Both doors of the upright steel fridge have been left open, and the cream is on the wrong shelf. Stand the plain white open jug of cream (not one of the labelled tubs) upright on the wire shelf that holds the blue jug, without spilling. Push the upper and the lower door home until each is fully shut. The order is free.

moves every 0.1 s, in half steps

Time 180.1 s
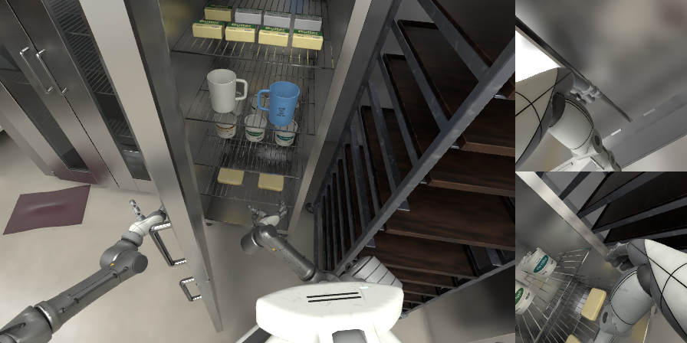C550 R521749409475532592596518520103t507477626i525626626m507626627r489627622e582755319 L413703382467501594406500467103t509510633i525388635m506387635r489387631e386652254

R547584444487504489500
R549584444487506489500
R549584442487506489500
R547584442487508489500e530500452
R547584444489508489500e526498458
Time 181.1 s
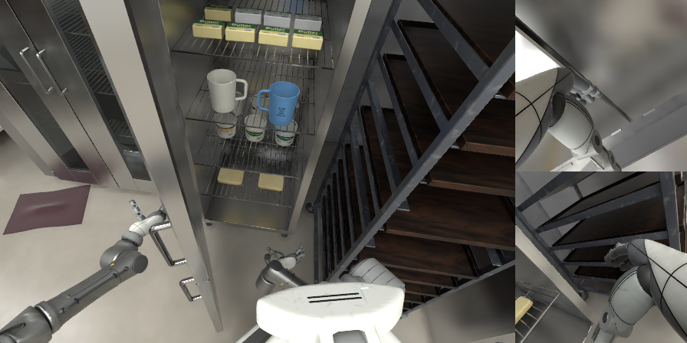C550 R545792381494551586600502506103t507477626i525626626m507626627r489627622e597755292 L413703382467501594406500467103t509510633i525388635m506387635r489387631e386652254

R547584440493508493500e507496464
R548582438493506493500e509496467
R548580438490504495500e509494467
R548576436488504497500e511492469
R550574432488502497500e513492471
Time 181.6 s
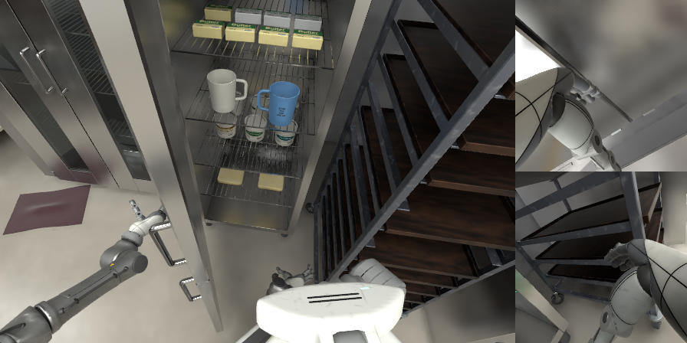C550 R558814365501557582600497501103t507477626i525626626m507626627r489627622e600753283 L413703382467501594406500467103t509510633i525388635m506387635r489387631e387652254

R548568434486500497500e519490471
R546560438486498499500e520490474
R536544451488498499500
R527530466492498499500
R514514483494498499500
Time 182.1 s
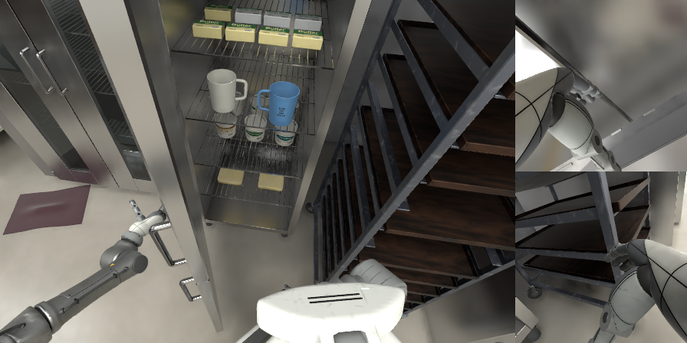C550 R569831349502565576600495502103t507477626i525626626m507626627r489627622e604751277 L413703382467501594406500467103t509510633i525388635m506387635r489387631e387652254

R505504494
hold
hold
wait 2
R500500502
R498500502
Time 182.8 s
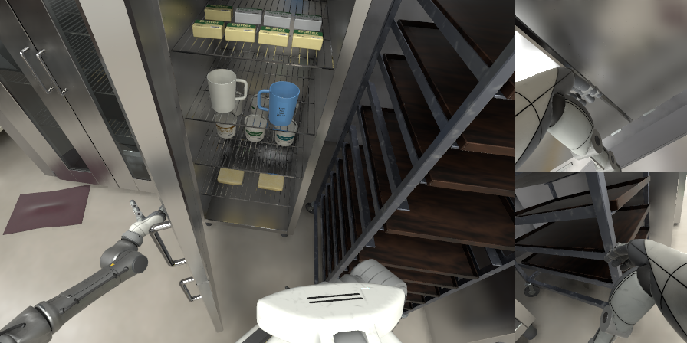C550 R570831348502566575600495503103t507477626i525626626m507626627r489627622e605751277 L413703382467501594406500467103t509510633i525388635m506387635r489387631e387652254

hold
hold
hold
L516498503
L530498507
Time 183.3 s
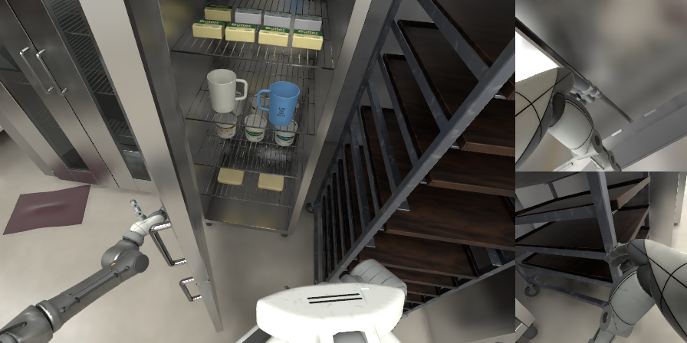C550 R570831349502566575600495503103t507477626i525626626m507626627r489627622e604751277 L415703382467500594406500467103t509510633i525388635m506387635r489387631e387652255

L539498509
L539498509
L541498512
L545498514
L561500519
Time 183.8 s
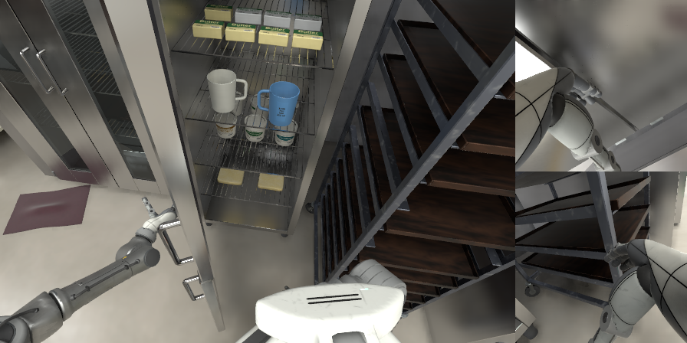C550 R569831348502566575600494503103t507477626i525626626m507626627r489627622e604751277 L424702385467500594406501467103t509510633i525388635m506391636r489387631e389650261

L576502527m501496499
R502502500 L587500534500498502500m501495499
L589500538m502493498
L587500544500498502500m502492498
L584500547i500497499m502492498
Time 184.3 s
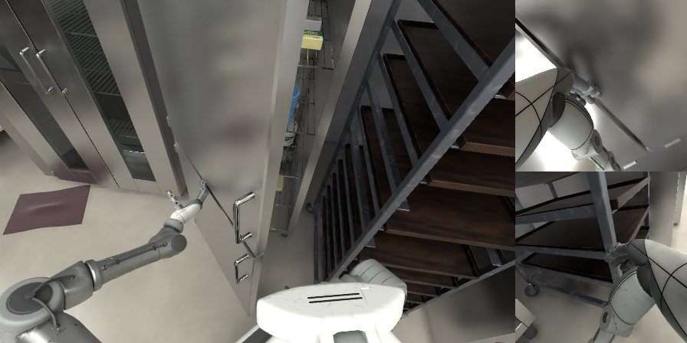C550 R570832349502566575600495503103t507477626i525626626m507626627r489627622e604751277 L443703394466500594406501466103t509510633i525389635m506390636r489387631e397648279

L580500551m502493498
L574498555500498500500m502494499
L567496560i501500500
L565496562i500501500m500497500
L562496568m500498500
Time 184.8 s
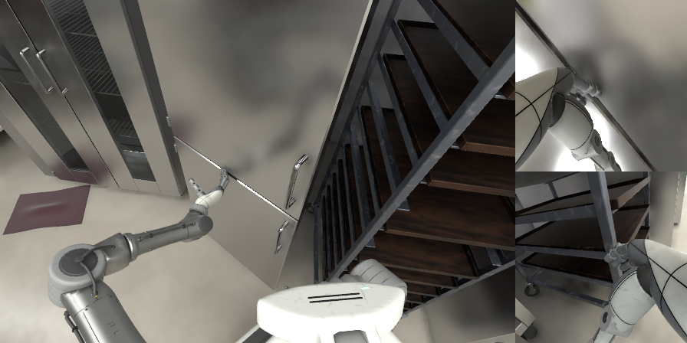C550 R569832349501566575600495503103t507477626i525626626m507626627r489627622e604751277 L462703411464500593407501464103t509510633i525388635m508386635r489387631e410649297

L558496569
L554496573498498500500i500499500
L550496575m499497500
L544496576500498500500i500498500m499497500
L536498573
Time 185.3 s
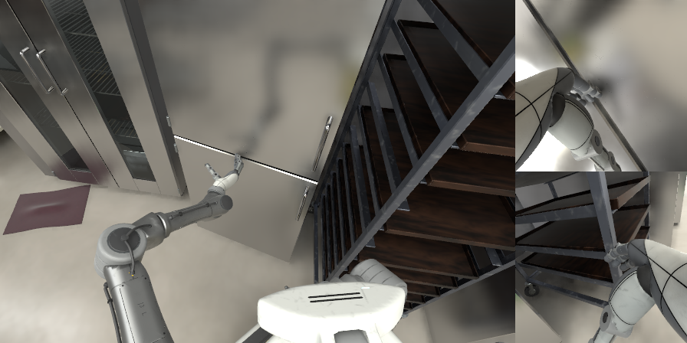C550 R570832349501566575600495503103t507477626i525626626m507626627r489627622e604751277 L474703430463500593407500463103t509510633i525389635m507385635r489387631e428651311

L527498565i500498499
L519498556i500498499m500501500
L514496547i500498499m500503500
L508496541500498500500i500497499
L505498535
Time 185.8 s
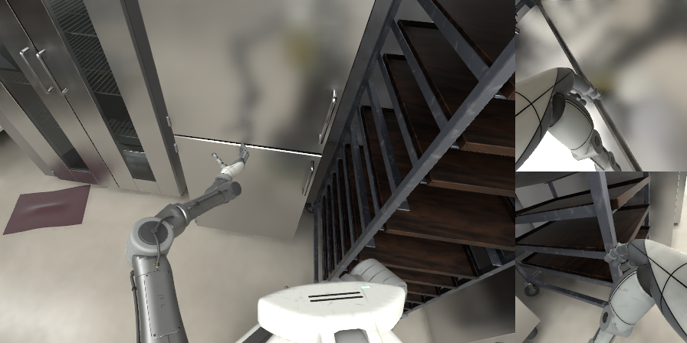C550 R570832349501566575600495503103t507477626i525626626m507626627r489627622e604751277 L478702444462500593407500462103t509510633i524391636m506387635r489387631e441656319

L504498526
L501498512
Lm500498501
L496498496
L495498484m500497501
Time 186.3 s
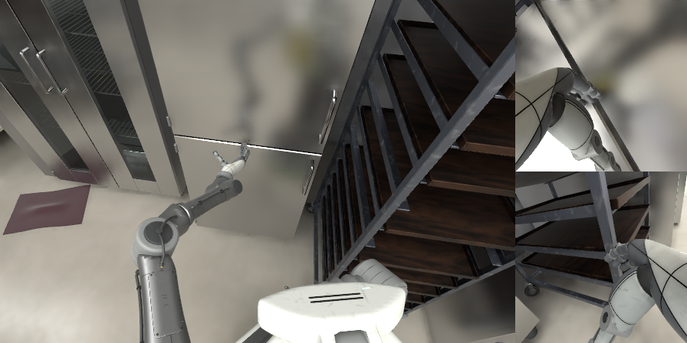C550 R570832349501566575600495503103t507477626i525626626m507626627r489627622e604751277 L479703446463500593407500463103t509510633i524390636m506388635r489387631e443657320

L497498464m500497500
L499496444m500499500
L497494423
L497496415m500501500e446478471
L499498418e450484472
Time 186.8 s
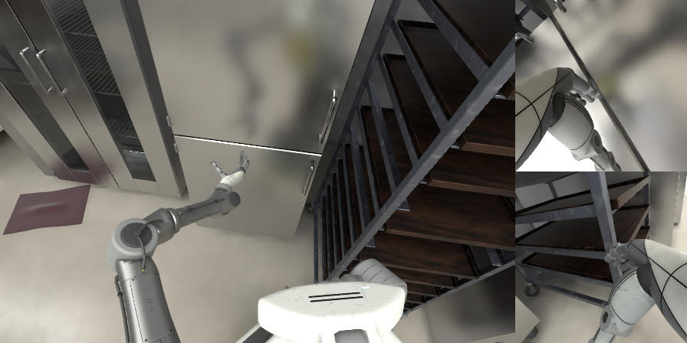C550 R570832349501566575600495503103t507477626i525626626m507626627r489627622e604751277 L479703429462500593407500462103t509510633i524390636m507387635r489387631e433651315

L500498430
R500498500 L501498448
L499500464
L500498482
hold
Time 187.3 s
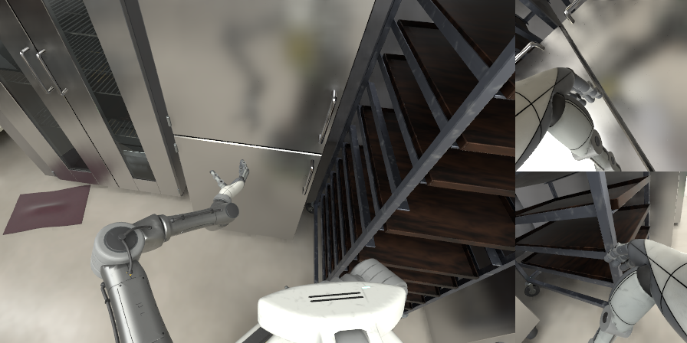C550 R570832349501566575600495503103t507477626i525626626m507626627r489627622e604750277 L479703420462500593407500462103t509510633i524390636m507387635r489387631e427649311

hold
L500498496
hold
hold
hold
hold
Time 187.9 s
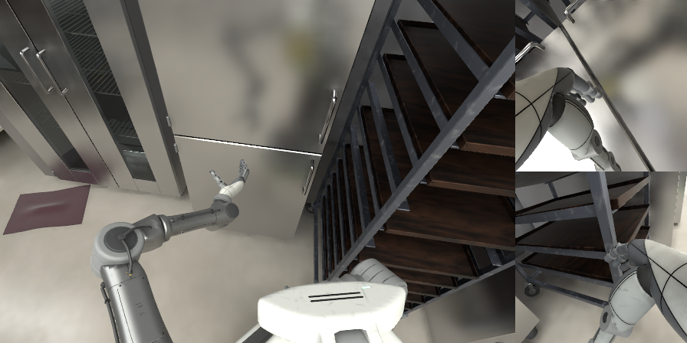C550 R570832349501566575600495503103t507477626i525626626m507626627r489627622e604750277 L479703420462500593407500462103t509510633i524390636m507387635r489387631e427648311

hold
hold
hold
hold
hold
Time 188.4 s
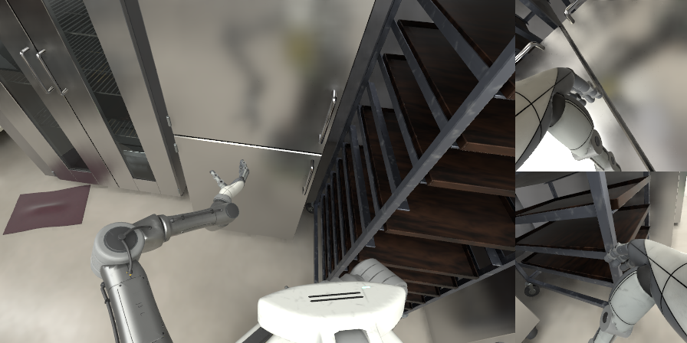C550 R570832349501566575600495503103t507477626i525626626m507626627r489627622e604750277 L479703420462500593407500462103t509510633i524390636m507387635r489387631e427648311

done
